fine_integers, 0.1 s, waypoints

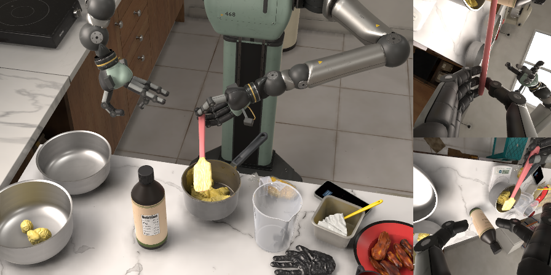R 688 -232 269, 19 44 -88, -18 90 41, 45, tips 0 -33 129, 23 102 129, 0 30 131, -23 100 131. L 576 -61 196, 45 -85 -29, 34 -13 93, 3, tips 0 10 144, 23 -9 147, 0 -10 147, -23 -3 145. Camera 1923 233 1354, -73 -15 -67, -20 98 0
68753,-23169,26926,-1968,28361,6378,4521,0,-3256,12868,2303,10242,12912,0,3035,13085,-2303,10008,13146,57561,-6061,19650,17395,6691,1686,276,0,1021,14377,2303,-902,14668,0,-1025,14678,-2303,-350,14493

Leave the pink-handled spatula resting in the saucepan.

68798,-23180,26866,-1880,28329,6297,4543,0,-3287,12909,2303,10250,12905,0,2986,13095,-2303,10192,12951,57593,-5627,19009,17583,6783,1437,0,0,-1482,12975,2303,842,13860,0,968,13685,-2303,452,14095
